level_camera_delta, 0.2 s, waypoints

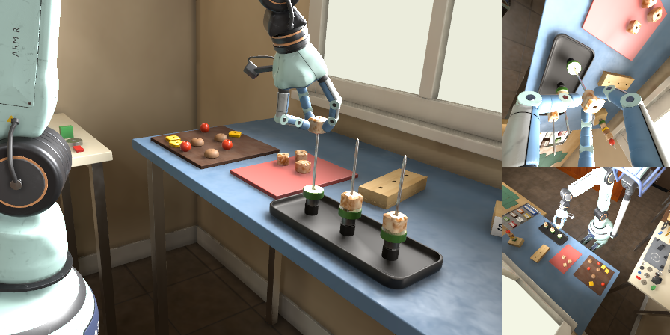R 118 216 811, 32 92 21, 78 -38 50, 26, tips 0 -16 133, 20 11 147, -21 12 148. Base. Camera 405, 1 35 94, 100 -3 0

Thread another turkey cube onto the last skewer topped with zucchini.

R500531500500500500485t500500500i494499498m507499498 B500500500
